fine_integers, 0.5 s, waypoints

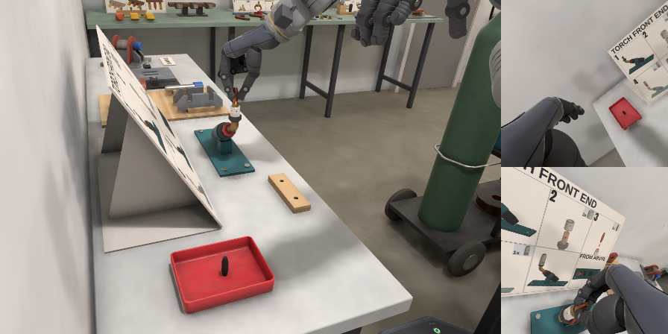R 587 -329 174, 7 -5 -100, 79 -61 9, 0, tips 15 39 124, 24 54 125, 6 54 125, -10 42 58, -22 41 53. L 520 31 360, 0 0 -100, -100 0 0, 96, tips 15 12 123, 21 -106 124, 4 -106 125, -13 -107 122, -28 -104 102. Base. Camera 812 355 421, -31 -81 -50, -94 33 5
58684,-32890,17384,27483,13517,621,39,1459,3896,12413,2417,5433,12493,592,5439,12488,-1039,4223,5820,-2163,4125,5309,51988,3117,35955,-22212,22215,58,9600,1505,1200,12308,2110,-10566,12423,401,-10620,12530,-1254,-10689,12155,-2815,-10437,10222,0,0,0

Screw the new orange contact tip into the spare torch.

58745,-33064,17458,29410,8269,304,0,1566,4663,12203,2327,5118,12401,651,5218,12363,-1037,4319,5606,-2171,4127,5092,51949,3106,35949,-22213,22222,50,9600,1505,1200,12308,2110,-10566,12423,401,-10620,12530,-1254,-10689,12155,-2815,-10437,10222,1,0,0
